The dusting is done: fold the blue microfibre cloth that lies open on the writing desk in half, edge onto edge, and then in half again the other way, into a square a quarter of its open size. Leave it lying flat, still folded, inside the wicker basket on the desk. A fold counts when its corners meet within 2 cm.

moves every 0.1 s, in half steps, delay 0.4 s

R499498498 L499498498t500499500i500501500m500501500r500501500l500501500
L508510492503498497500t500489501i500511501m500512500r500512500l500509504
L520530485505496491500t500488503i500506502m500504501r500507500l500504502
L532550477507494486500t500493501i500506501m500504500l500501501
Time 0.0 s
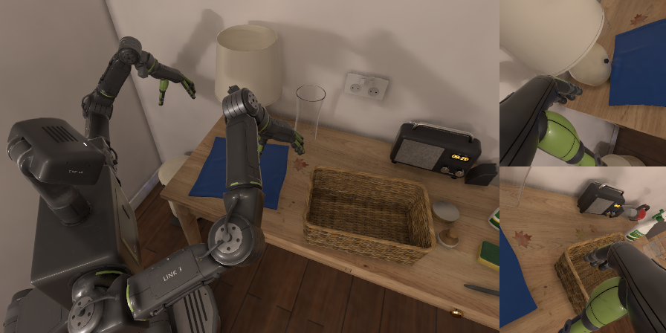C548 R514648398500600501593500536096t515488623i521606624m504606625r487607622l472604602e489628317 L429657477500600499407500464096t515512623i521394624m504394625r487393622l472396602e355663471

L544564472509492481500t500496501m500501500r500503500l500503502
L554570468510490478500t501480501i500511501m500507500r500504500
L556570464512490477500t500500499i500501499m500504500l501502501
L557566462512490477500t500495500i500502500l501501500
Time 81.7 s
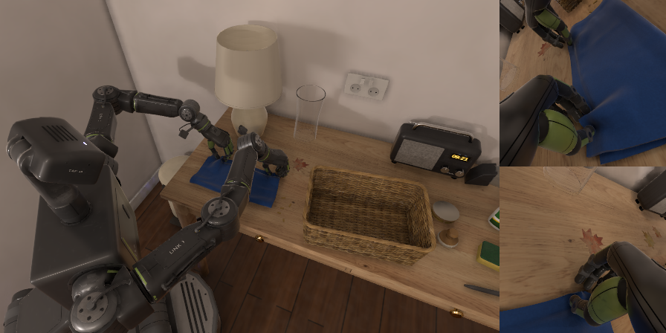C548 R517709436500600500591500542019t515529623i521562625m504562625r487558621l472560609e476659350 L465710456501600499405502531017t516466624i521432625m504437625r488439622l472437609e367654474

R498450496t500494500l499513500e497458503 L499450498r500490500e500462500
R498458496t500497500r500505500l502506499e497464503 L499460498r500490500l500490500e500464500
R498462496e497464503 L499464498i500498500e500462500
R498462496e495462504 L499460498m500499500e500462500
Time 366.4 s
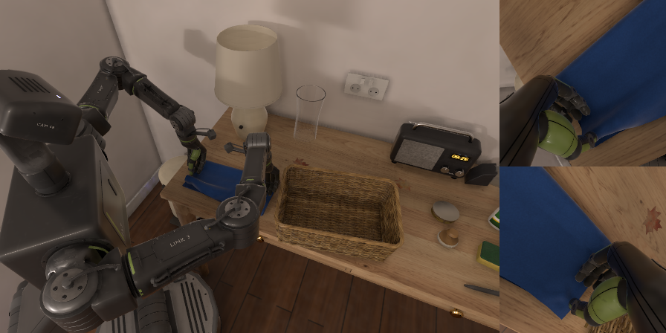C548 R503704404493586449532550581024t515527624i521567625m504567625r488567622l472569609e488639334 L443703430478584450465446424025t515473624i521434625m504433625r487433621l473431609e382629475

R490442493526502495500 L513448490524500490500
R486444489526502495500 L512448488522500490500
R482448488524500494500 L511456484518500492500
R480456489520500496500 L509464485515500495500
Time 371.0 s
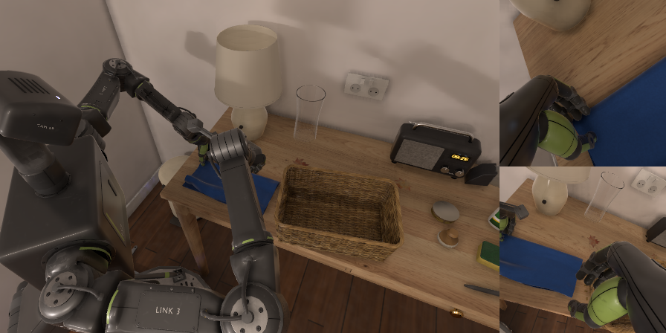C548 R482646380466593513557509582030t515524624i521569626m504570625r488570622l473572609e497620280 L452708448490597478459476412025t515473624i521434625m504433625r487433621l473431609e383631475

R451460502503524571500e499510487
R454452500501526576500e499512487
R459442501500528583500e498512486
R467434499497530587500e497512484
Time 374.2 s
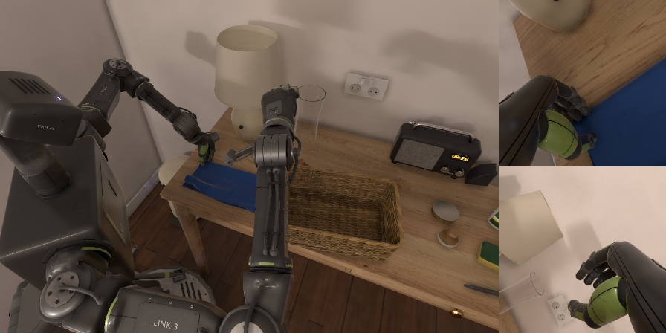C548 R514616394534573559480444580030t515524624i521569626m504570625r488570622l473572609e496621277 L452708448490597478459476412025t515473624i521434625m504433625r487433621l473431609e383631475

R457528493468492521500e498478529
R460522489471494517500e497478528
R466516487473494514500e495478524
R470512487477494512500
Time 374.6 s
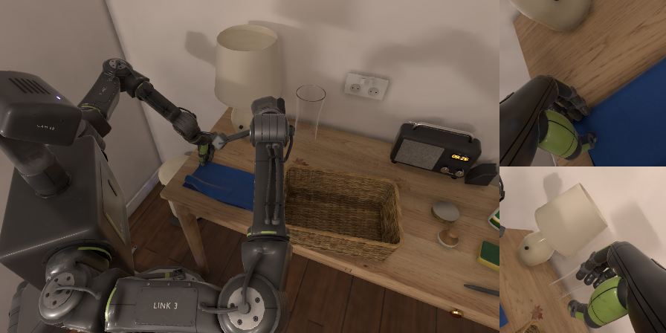C548 R503628394513594532484470594030t515524624i521569626m504570625r488570622l473572609e496615285 L452708448490597478459476412025t515473624i521434625m504433625r487433621l473431609e383631475

R475508489483496510500
R481504491487496506500
R488502492491498504500
R493500494495498502500
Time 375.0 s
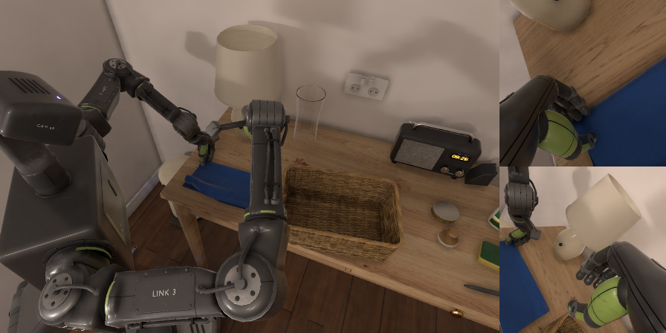C548 R496631392502599516482485597030t515524624i521569626m504570625r488570622l473572609e495610290 L452708448490597478459476412025t515473624i521434625m504433625r487433621l473431609e383631475

hold
hold
R497500497t500499500i500501500m500501500r500501500l500501500 L501494497t500502500i500498500m500498500r500498500l500498500
R493514499500494500500t500487500i500513500m500513500r500513500l500513500 L504480494502506499500t500514500i500486500m500487500r500488500l500486500
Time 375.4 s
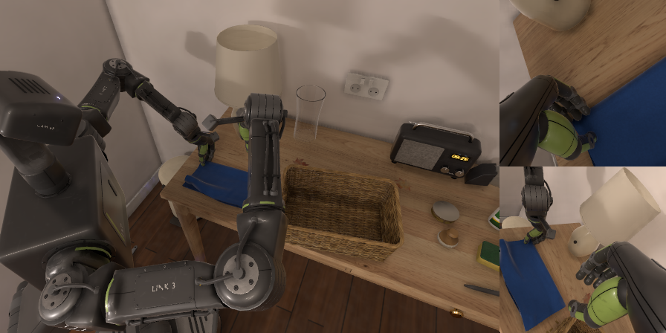C548 R493633390499600508481491598030t515524624i521569626m504570625r488570622l473572609e495609292 L452708448490597478459476412025t515473624i521434625m504433625r487433621l473431609e383631475

R491532500500484500500t500485500i500515500m500515500l500515500 L509464490504512498500t500518500i500482500m500483500r500487501l501486500
R486548504498476501500r500512500e509530516 L515454485504518498500r500486500
R485556505497472499500e509532520 L522452481505524496500t500507500r500491500l500494499
R484556507499472498500i500501500m500501500e508534518 L523460483505530496500l499496500
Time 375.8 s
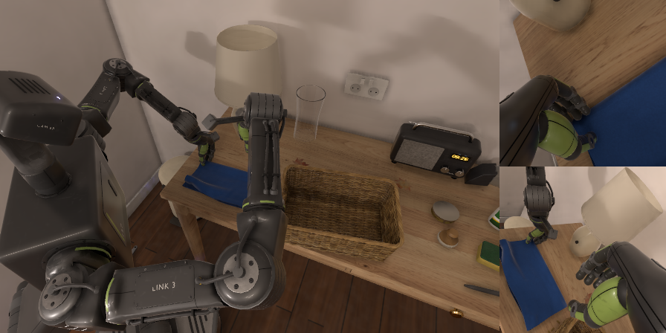C548 R492634390498600508479492597036t515522624i521573626m504573625r488573622l472575610e495610292 L452707448490597479458477413032t515476624i521430626m504430625r487430621l472427610e383630475

R483552510499476498500 L523468488505532496500
R481546513499478498500 L524474490505532496500
R483544512499478498500 L524478490502534495500
R483540512497478499500 L526480489502534495500
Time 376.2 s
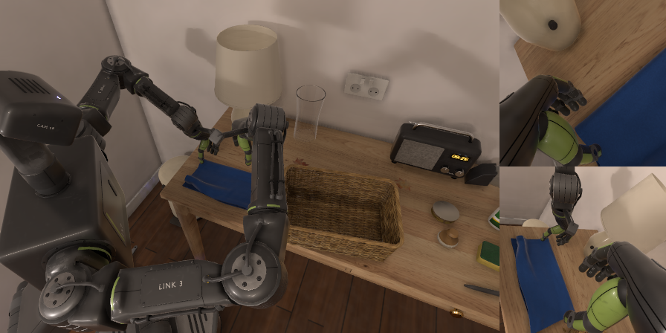C548 R489647392497600506458493591060t515509624i521584626m504585625r488585622l473587609e497617296 L457697445489598485440481422060t515491624i521416625m504416625r487415622l472413609e384627475

R483540512497478499500 L526480491504532494500
R482540514499478498500 L525484491505534496500e505488498
R482538514500478500500 L525488491505534496500
R483538512500478500500e497522534 L524490490502532495500
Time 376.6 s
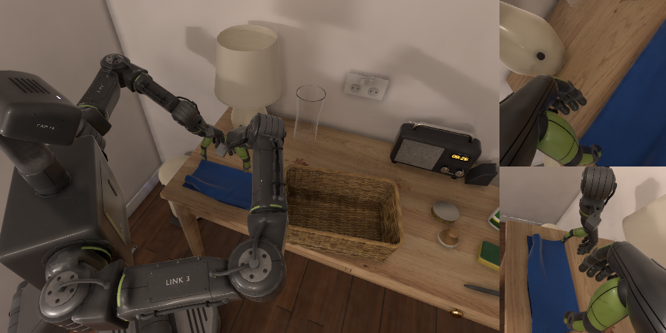C548 R486656395497600504444495583060t515509624i521584626m504585625r488585622l473587609e498623301 L462693443489599490422485439060t515491624i521416625m504416625r487415622l472413610e384626475

R483540512499478498500e496520530 L522494490502532495500
R483544512499482498500e495524528 L522496490501534493500
R483546512500484500500e495528528 L522500490501532493500
R481542513500484500500e494522527 L521498488501532493500
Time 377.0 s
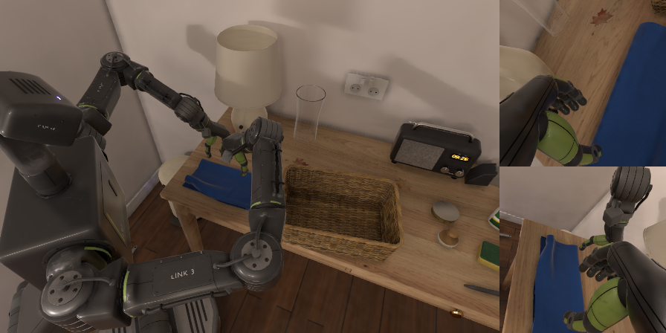C548 R483664398497600503432495573060t515509624i521584626m504585625r488585622l473587609e498629308 L467691442490599495410488457060t515491624i521416625m504416625r487415622l472413610e386624475

R481542513502486499500 L521502488499532494500
R483544512502486499500 L519504489499532492500
R483544512500486500500 L521506488499534492500
R481544513499484498500 L519508489499534494500
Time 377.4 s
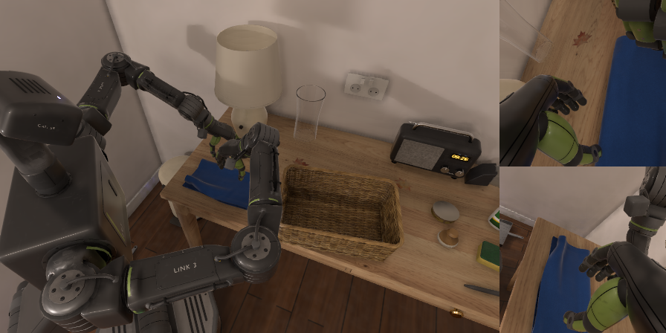C548 R478676402497600502422496563060t515509624i521584626m504585625r488585622l473587609e497634314 L473691440493600498402493484060t515491624i521416625m504416625r487415622l472413610e386625475

R481544513500484500500 L519510489501532493500
R483544512500486500500 L519512489501532493500
R483546510502486499500 L519516487499532494500
R483542510502486499500 L519516489499530494500
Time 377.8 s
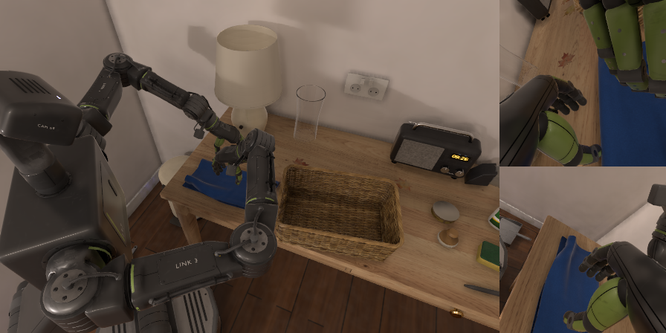C548 R475684405497600502416496555060t515509624i521584626m504585625r488585622l473587609e495640319 L477693438497600499400497506060t515491624i521416625m504416625r487415622l472413610e388626475

R484536509500488500500 L516514491499528494500
R488526507500490500500e488508523 L512510493500520496500
R493516503 L507508495500514496500
R496506500 L502502495
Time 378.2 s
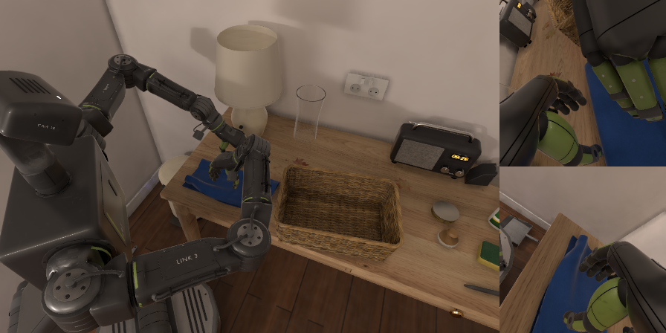C548 R472694407496600502411496545060t515509624i521584626m504585625r488585622l473587609e492646325 L482697436501600499404501530060t515491624i521416625m504416625r487415622l472413610e391627474

hold
R499498498500498500500 L498498496
hold
hold
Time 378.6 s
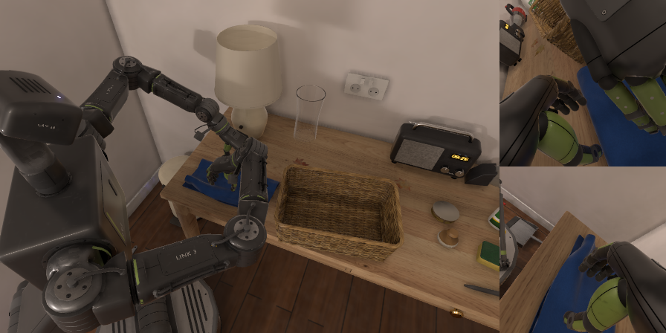C548 R470699409496600502409496541060t515509624i521584626m504585625r488585622l473587609e490648328 L484699436504600499409504540060t515491624i521416625m504416625r487415622l472413610e393629474

hold
hold
R498504495 L498502496
R497512493 L498510495
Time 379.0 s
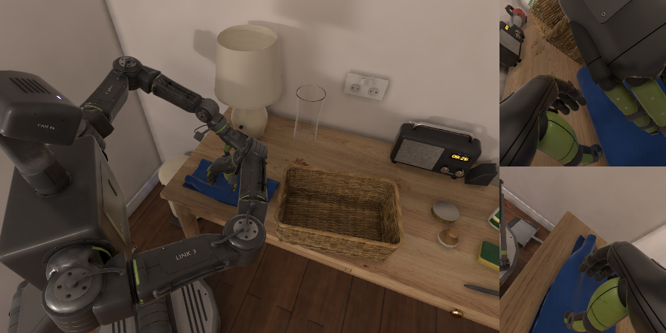C548 R470699409496600501409496540060t515509624i521584626m504585625r488585622l473587609e490648328 L484699436504600498409504540060t515491624i521416625m504416625r487415622l472413610e393629474

R496522491 L497518493
R496526491 L497522493e508502499
R496526491 L497520493
R496522491 L498516495
R497516493 L496512495501500502500
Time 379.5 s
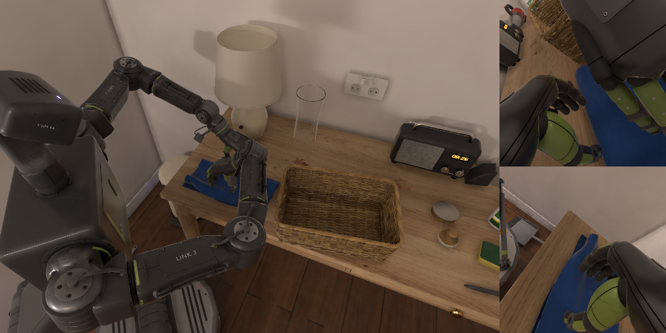C548 R470702408496600502409496540060t515509624i521584626m504585625r488585622l473587609e490650327 L484701435504600498409504540060t515491624i521416625m504416625r487415622l472413610e394629474

R498508495 L498506495
R498504496 L498502496
hold
hold
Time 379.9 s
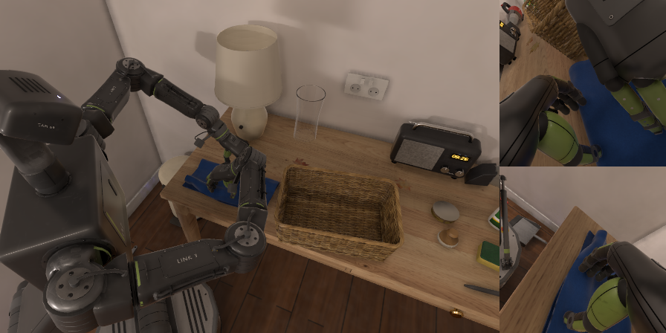C548 R470707407496600501409496540060t515509624i521584626m504585625r488585622l473587609e490653326 L483706434503600498409504540060t515491624i521416625m504416625r487415622l472413610e395630474

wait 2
R499504498 L498508496
R499510498 L498518496
R497512499 L498520496
R497510499 L498514496
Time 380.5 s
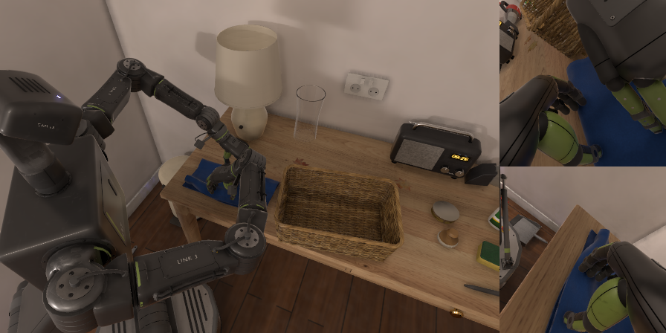C548 R469708407496600501409496540060t515509624i521584626m504585625r488585622l473587609e490653326 L483706434503600499409503540060t515491624i521416625m504416625r487415622l472413610e395630474

L499506498
hold
hold
L498498496
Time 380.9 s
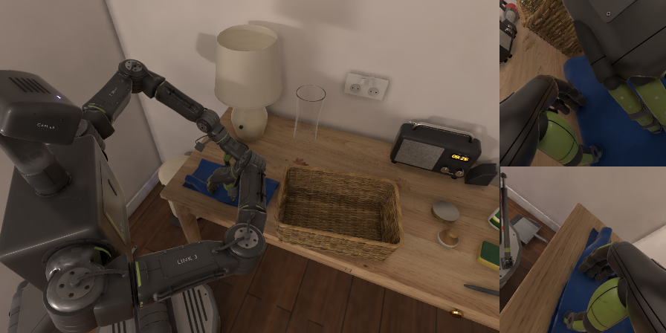C548 R469710407496600501409496540060t515509624i521584626m504585625r488585622l473587609e489655326 L483710434503600499409503540060t515491624i521416625m504416625r487415622l472413610e396632474

Rt501500501
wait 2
R498502496t501501500 L499502498
R498506496t500499500r500497500l500496500 L499506498
Rt500504500i500497500m500498500r500495500l500494500
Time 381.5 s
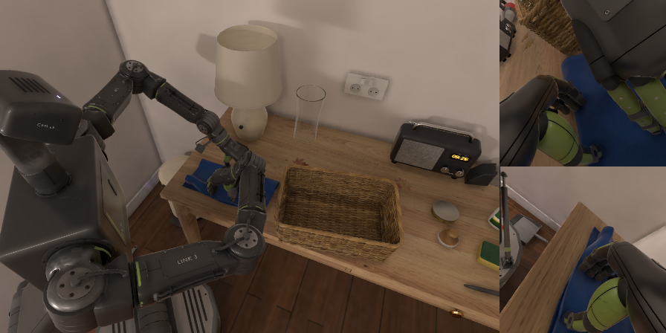C548 R469711407496600501409496540060t515509625i521584626m504585625r488585622l473587609e489655326 L483711434503600499409503540060t515491624i521416625m504416625r487415622l472413610e397632474

R499504498t501510500i500494500m500497500r500495500
Rt501511499m500496499 Lm500499501
Rt501508499r500497500l500498500
Ri500497500m500496500r500495500l500496500
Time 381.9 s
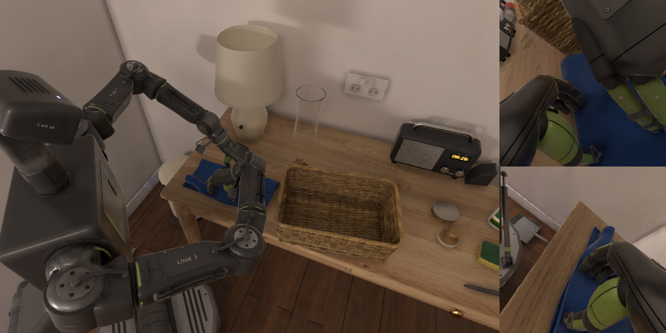C548 R469711407497600502409496540060t514509625i521584626m504584625r488582622l473583610e489655326 L483711434503600499409504540060t515491624i521416625m504416625r487415622l472413610e397632474

R498504496r500494500l500495500 L499502498t501500501m499499500
Rt500501500m500497500l500496500 L499504498
R498506496i500498499m500497500r500497500l500497500 L499506498
Rr500498500l500498500 Lt501499500
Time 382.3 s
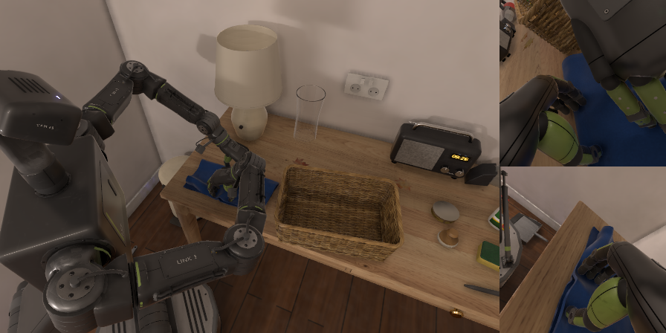C548 R469711407497600501409496540048t515516624i521579626m504580625r488577622l473579609e489655326 L483711434503600499409503540060t515491624i521416625m504416626r487415622l472413610e397632474

Rt501500500i500499500 Lt501500500i500501500m501500500r500504500l500503500
Rl500499500 Lt501496500i500503500m500501500r500506500l500506500
Rr500499500 Lt501491500i500506500m500503500r500506500l500506500
Li500505500r500504500
R501506497l500499500 Lt500494500m500503500r500503500l500502500
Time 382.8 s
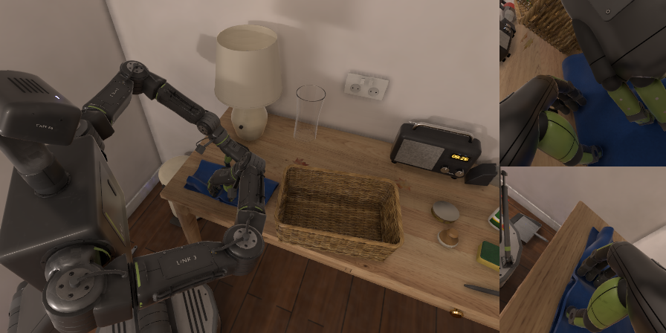C548 R469711407497600502409496540046t514516624i521576625m504577625r488572622l473574609e489655326 L483711434503600499409503540061t515491625i521416625m504416625r487415622l472413610e397632474

R501508497 Li500502500m500503500r500504500l500503500
Li500502500m500503500r500504500l500504500
hold
Lt500498500r500502500
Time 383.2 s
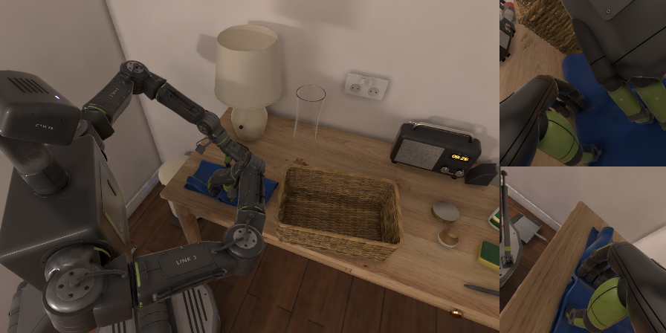C548 R469711407497600502409496540046t514516624i521576625m504577625r488571622l473574609e489655326 L483711434503600499409503540054t515488625i521420625m504419625r487422622l472420610e397632474

Ll500501500
Rt501510500i500495500m500497500 Lt501488498i500506499m500504499r500501500
Rt502524496i500487498m500493499 Lt502473495i500513498m500508499
Rt504538488i500480495m500489497r500499500l500499500 Lt504459488i499521495m500512497r500502500l500502500
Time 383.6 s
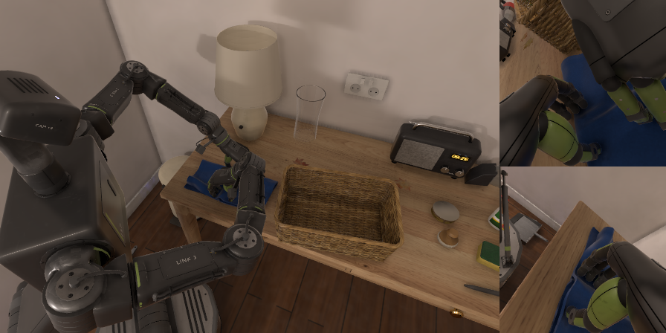C548 R469711407497600502409496540046t515516624i521576625m504577625r488571622l473573609e489655327 L483711434503600499409503540052t515488625i521422625m504421625r487426622l472424610e397632474

Rt504538485i500479494m500487497r500496500l500496500 Lt504463486i499521494m500513497r500505500l500505500
Rt503526489i499483495m500488498r500494500l500494500 Lt503475489i499518495m500512498r500508500l500508500
Ri499483495r500494500l500493500 Li500517496m500510499r500508500l500508500
Rt503520490i499482494m501491498r500494500l500494500 Lt502481491i500518495m500509498r500507500l501507500
Rt503521489i500480493m501490497r500494500l500494500 Lt502478489i500519494m501510498r500506500l501506500
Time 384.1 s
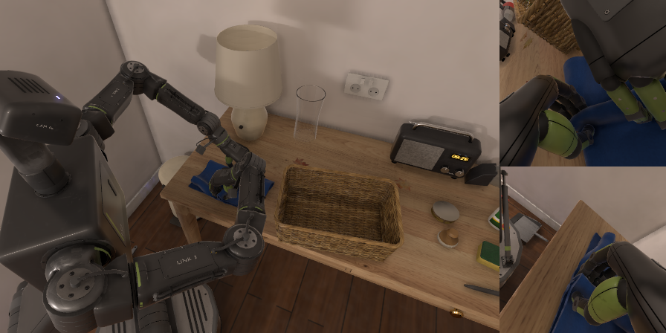C548 R469712407496600502409496540008t516543618i521564623m504567623r488569622l473572609e489655327 L483712434503600498409503540008t517458618i520436623m504433622r487429622l472427610e397633474

Rt504522488m501489497r500495500 Lt502477488i499520493m501510497r500505500l500505500
Rt504523488i500479493r500496500l500497500 Lt502476488m501510497r500504500l500504500
Rm500489497l500497500 Lt502475487i499521492m500511497r500503500l500504500
R500504496499500498500t503525487i498479492m500489496r500497499 L498500501r500503500
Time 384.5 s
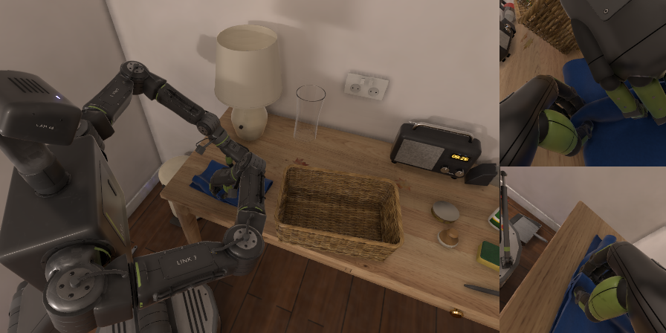C548 R469712407496600502409496540004t516544619i520563624m504563624r488562622l473564609e489655326 L483712433504600498409504540005t518458620i521438624m504438623r487438622l473436610e397633474

R502490495t503526486i498478492m500489496r500496499l500497500 L498488501t502474486i500522492m500511496l500503500
R504472494m500488496 L496470502t503473486i501523492m501511496r500502500
R506450493498502496500t504527486i499477491r500497500e512466497 L498448501502500504500i501523491m501512495r500502500
R507434490t503528484i496477490m501489495r500497500l500498500e514454496 L497432499t503472484i500524490r500502500l500502500e488470499
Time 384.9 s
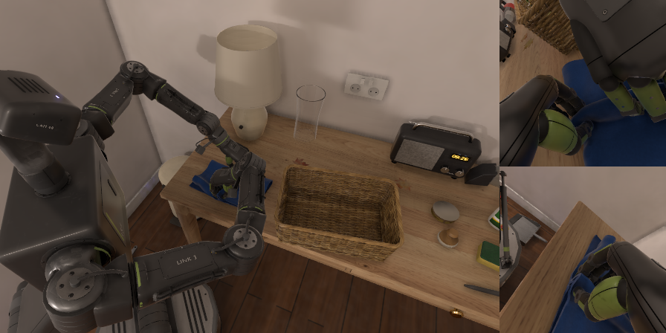C548 R469711407496600502409496540003t517543620i522562625m504561625r488559622l473560610e489655326 L483712433504600498409504541004t517458620i519438625m504440624r487443622l472441610e397633474

R510430489498500496500t502529484i496476490m501489495r500497500l499497500 L498426496502500504500t501470484i497524490m500513495r500503500
R515430489498500496500m501488495r500497499 L500428496
R519432487 L507432495l500501500
R522434486t504530483i503476490r500497499 L515432494t503469483i504526490m501512495r500501500l500502500
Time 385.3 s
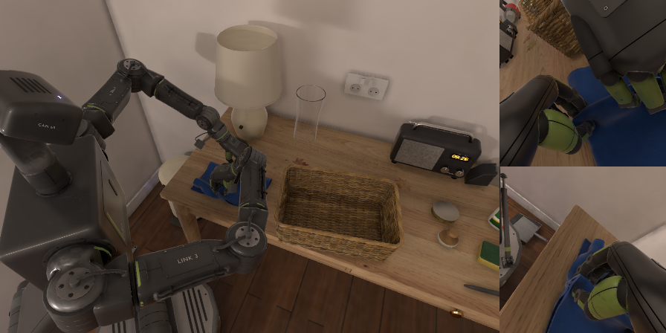C548 R471702406498600501409498541002t516543621i520562625m504558625r488556622l473557610e491649325 L483702434502600499409502541004t518458621i520439625m504441625r487445622l472443610e395629474

R526436484i503475490l500499500 L526434489r500501500
R531440482r500497500e506464493 L535436485m501513494e530468489
R536446478t501532482m500488495r500496500l500498500 L542440481t502468482i502527489m501514494r500502500l500502500
R542452475t502532482i497475489 L548448479503500501500
